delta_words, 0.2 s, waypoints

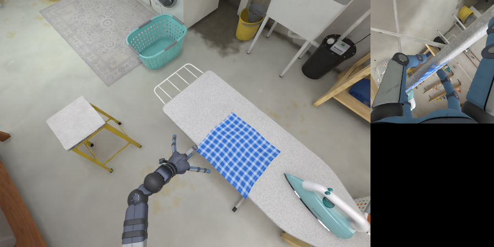R 35 776 157, 59 57 56, 42 -82 40, 37, tips 0 -27 146, 114 0 129, 0 27 147, -113 0 131. Base. Camera 1653, 0 93 36, 100 0 0

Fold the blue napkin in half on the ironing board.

R right 14 down 2 away 7 tipleft 1 close 1t500500500i501500500m500500500r498500498
